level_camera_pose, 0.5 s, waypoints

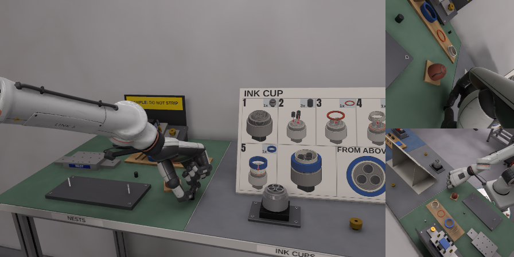R -21 458 759, 38 90 -20, 47 0 88, 0, tips 24 51 154, 28 77 157, 9 61 101, -14 57 90, -30 56 81. Camera 1350, -2 33 94, 100 6 0
R495614440538590480547500588000t500500500i500500500m500500500r500500500l500500500

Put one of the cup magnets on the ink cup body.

R495610440t501506498i500493497m500500491r500501492l500502493
